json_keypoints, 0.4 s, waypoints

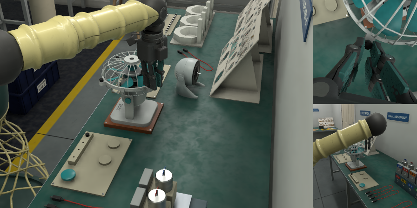R 744 -27 214, 0 0 -100, 59 81 0, 13. Base. Camera 913 -1041 844, -13 81 -57, 99 15 -1
{"arm": {"points": [744.0, -27.4, 333.9, 734.5, -40.5, 213.9, 753.7, -13.9, 214.0]}, "base": [0.0, 0.0, 0.000]}

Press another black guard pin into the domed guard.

{"arm": {"points": [743.8, -28.0, 331.1, 736.7, -38.3, 211.0, 752.2, -16.8, 211.2]}, "base": [0.6, 0.0, 0.000]}
